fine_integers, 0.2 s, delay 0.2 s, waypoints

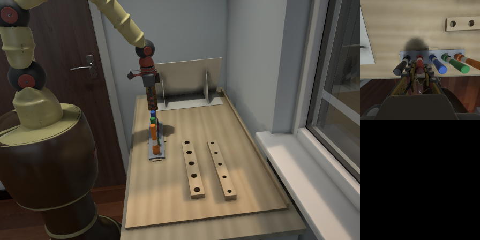R 479 131 155, 0 0 -100, 0 -100 0, 21. Base. Camera 526 -1025 732, 6 87 -49, 99 -10 -7
47897,13059,15514,31388,-45,40,2134,0,0,0

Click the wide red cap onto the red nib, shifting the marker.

47907,13043,15549,31407,-38,150,3549,8,-53,3
